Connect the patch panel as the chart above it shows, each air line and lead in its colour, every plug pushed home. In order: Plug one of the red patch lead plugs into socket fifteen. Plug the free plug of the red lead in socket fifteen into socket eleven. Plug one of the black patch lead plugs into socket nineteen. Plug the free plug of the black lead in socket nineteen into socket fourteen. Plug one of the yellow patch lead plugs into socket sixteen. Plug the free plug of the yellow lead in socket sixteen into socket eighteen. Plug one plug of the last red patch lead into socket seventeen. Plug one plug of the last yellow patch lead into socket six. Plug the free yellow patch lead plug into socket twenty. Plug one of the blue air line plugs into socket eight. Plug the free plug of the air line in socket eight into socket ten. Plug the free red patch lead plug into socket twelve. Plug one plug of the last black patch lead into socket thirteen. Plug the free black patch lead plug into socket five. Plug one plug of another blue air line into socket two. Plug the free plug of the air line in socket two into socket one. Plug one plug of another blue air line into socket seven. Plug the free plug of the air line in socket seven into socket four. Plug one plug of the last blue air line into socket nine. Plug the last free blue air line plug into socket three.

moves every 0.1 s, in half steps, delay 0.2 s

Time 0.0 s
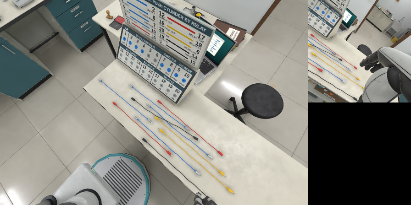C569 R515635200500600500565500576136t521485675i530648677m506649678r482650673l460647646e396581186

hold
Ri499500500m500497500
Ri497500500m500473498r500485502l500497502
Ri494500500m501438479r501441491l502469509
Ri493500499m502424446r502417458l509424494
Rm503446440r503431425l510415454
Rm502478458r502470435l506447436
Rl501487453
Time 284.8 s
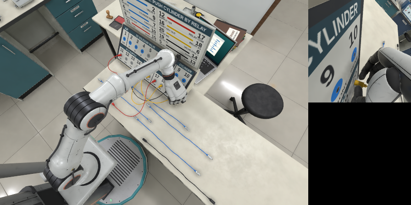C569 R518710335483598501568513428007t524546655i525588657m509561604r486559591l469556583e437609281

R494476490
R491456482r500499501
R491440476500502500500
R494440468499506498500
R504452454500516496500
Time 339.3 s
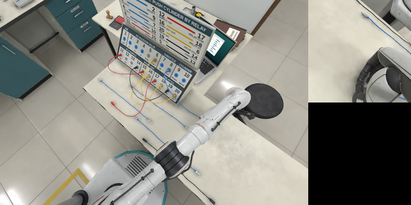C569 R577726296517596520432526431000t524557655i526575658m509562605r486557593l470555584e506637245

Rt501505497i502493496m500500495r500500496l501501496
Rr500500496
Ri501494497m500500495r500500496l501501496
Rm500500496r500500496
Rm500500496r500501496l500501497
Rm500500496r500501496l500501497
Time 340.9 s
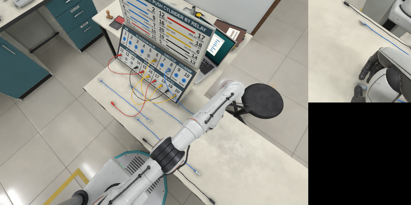C569 R575721297523597510438522425007t524546655i525587657m509562605r486557593l470556582e502637249

R484500508484494491500
R486502508484494491500
R487508505486496492500
R489512504486496492500
R491514504484494491500
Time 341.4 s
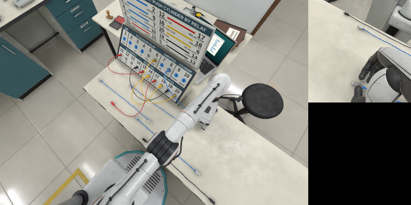C569 R571721299531595496444515418007t524546655i525587657m509562605r486557593l470556584e497642256

R493516503486496492500
R496512500492498495500
R499506496
hold
hold
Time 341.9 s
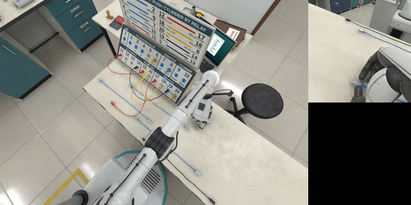C569 R570725300537592487448509415007t524546655i525587657m509562605r486557593l470556584e495648260

hold
R499498496500498500500
R500500496
R502504495499498498500
R502506495
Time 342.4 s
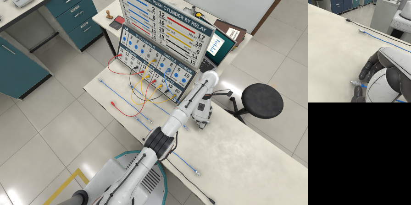C569 R570725299537592487449509415007t524546655i525587657m509562605r486557593l470556584e495647259

R499506496
R499506498
R499504498
R499502498
hold
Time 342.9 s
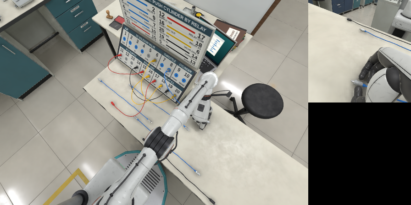C569 R570727299538592487449508414007t524546655i525587657m509562605r486557593l470556584e495648260

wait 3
R499500496
hold
R499502498
hold
hold
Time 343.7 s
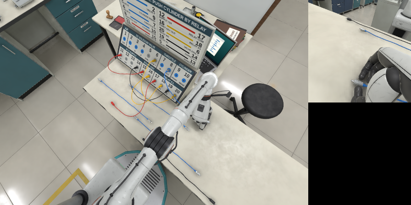C569 R570727299538592487449509414007t524546655i525587656m509562605r486557593l470556584e495648260

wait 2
Rt500505500i500495501
R499500498
Rt500505500
Rt500503500i501494500
Rt500503500
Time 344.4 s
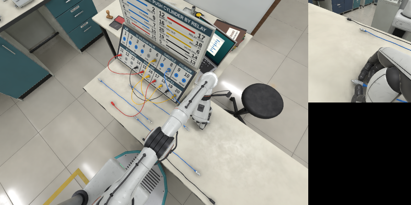C569 R570727299538592487449508414001t524550655i525583657m509562605r486557593l470556584e495648260

Rt500499499i500499499
Rt500501498i500498498m500500499r499501499l501500499
Rt501504497i501496497m500500495r500500496l501500496
Rt500503498i500497498r500500496
Rt500502500i500498500m500500495r500500496l501501496
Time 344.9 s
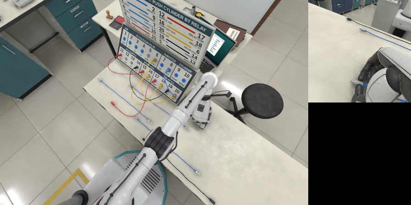C569 R570727299538592487449508414000t524551654i526581656m509562603r486557592l470556583e495648260

Rm500500496r500500496l500501497
R499500498i500499500m500500496r500501496l500501497
Rm500500497l500501497
Rt500503499i500498499m500500497r499502498
Rm500501497r499501497l500501498
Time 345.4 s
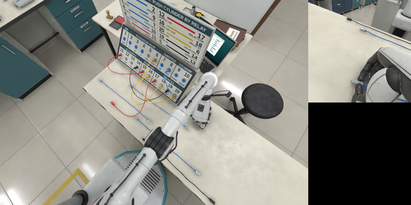C569 R570727299538592487449509414000t524552654i526580656m509562596r486557586l470558577e495648260

Rt501504498i501497498m500501496l500501497
Rt501504498i501496498m500501496r500501497
Rt501505498r500501497l500501498
Rr500502498
R499496498t501508497i501492497l501500500
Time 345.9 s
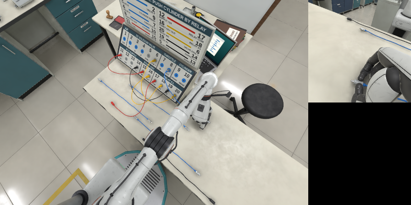C569 R570728299538592487449509414000t525552654i526580656m509564590r486559581l469559574e495648260

R499492498t502513494i502488494
R499488496t501511495i502489495r500501499l501500500
R499482496t501508497i502492497m500501499l500500499
R499480498t500506498i501494498r499501498
R499480498
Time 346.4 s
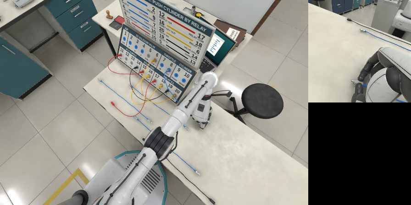C569 R570726299538592487449508414000t525553654i526580656m509564590r486560580l469559573e495647259

R499484498
Rt501506497i501494497r500501500
hold
hold
R499498496
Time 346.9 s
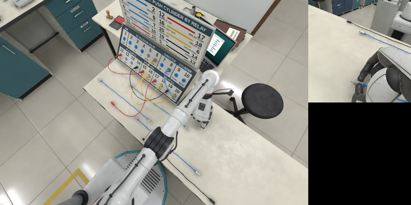C569 R570723299538592487449509414000t525553654i526580657m509564589r486561579l469559572e495646259

R497496497
R493488494500498500500
R485480489499494498500
R476468481499492498500t501507497i501493496
R466456479499490498500
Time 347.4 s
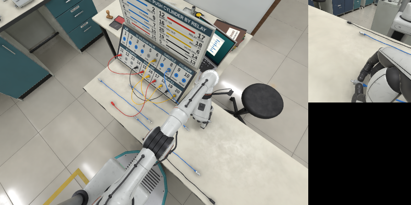C569 R569721298539591487451509413000t525553654i526580657m509564589r486561579l469559572e493640258

R460448475498488501500t501508496i501492495
R456444474496484501500t502510495i502491495
R458444480493480505500t502511495i502489494
R456446487492478507500t502513494i503488493
R460450492491478510500t502514493i503487492
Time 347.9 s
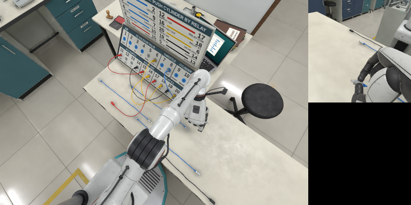C569 R559707293540591492465507407000t525553654i526579657m509564589r486561579l469559572e483616251

R464452495489478511500
R465458498490478512500t502515493i502486492
R466460500490476512500
R467462502489476511500
R469464503489478511500
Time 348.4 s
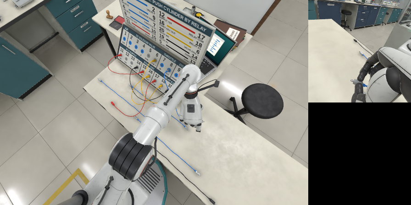C569 R548695292533594493487497401000t526553654i527580657m509564589r486561579l469559572e475606247

R470464505487478511500
R472466506487478511500
R471468509489478511500
R472468511489478511500
R475470512488476509500
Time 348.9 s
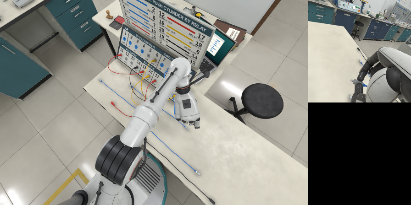C569 R540686294524596490510487401000t526553654i527580657m509564589r486561579l469559572e469602245

R475472512488476507500
R474476516488478507500
R476476520488478507500
R478476521485476506500
R478478521485476506500
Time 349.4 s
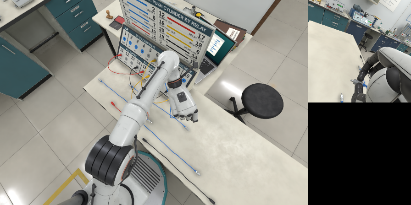C569 R532679299520597484533478408000t526553654i527580657m509564589r486561579l469559572e464600246

R480480525486476503500
R482482526486478503500
R483482528485478501500
R485484529485476501500
R484486532485476499500
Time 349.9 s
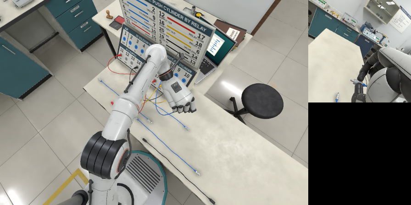C569 R527673306521594474554467422000t526553654i527580657m509564589r486561579l469559572e460602249

R487490533484476498500
R487492537484476498500
R488492537485478499500
R488494537487478499500
R491496538486476497500
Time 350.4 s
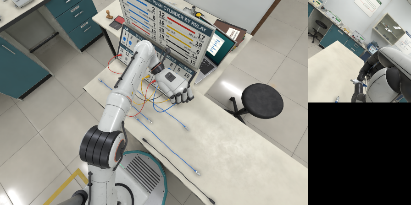C569 R524670316527589465569456442000t526553654i527580657m509564589r486561579l469559572e456606255

R492498541486476497500
R493504543487476499500t502513494i501487493
R497514548487476499500t502514493i501485492
R503524552489478498500
R510536554493482498500i503486492
